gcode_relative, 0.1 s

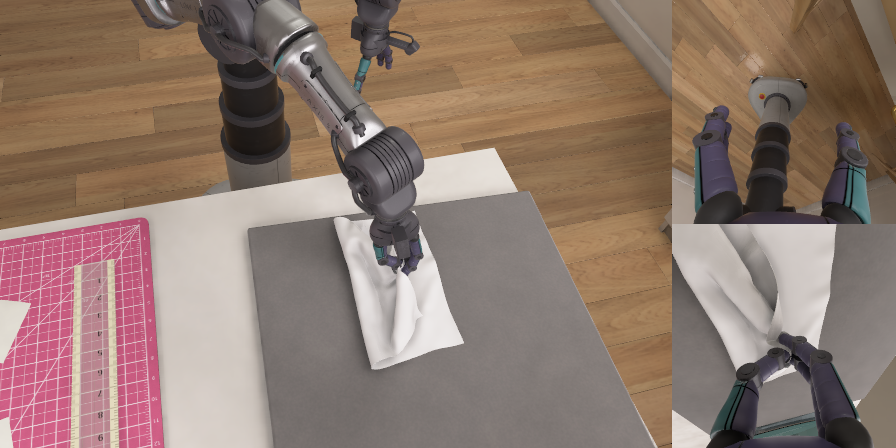R 480 -316 912, 24 3 -97, 71 68 19, 0, tips 0 2 95, 8 1 98, -8 2 98. L 275 -24 902, 0 0 -100, 0 -100 0, 83, tips 0 50 96, 8 -49 97, -8 -49 97. Camera 583 -679 1510, -28 51 -82, 85 52 3

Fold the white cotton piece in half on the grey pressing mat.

T1 G91 G1 X0.1 Y0.1 Z0.3
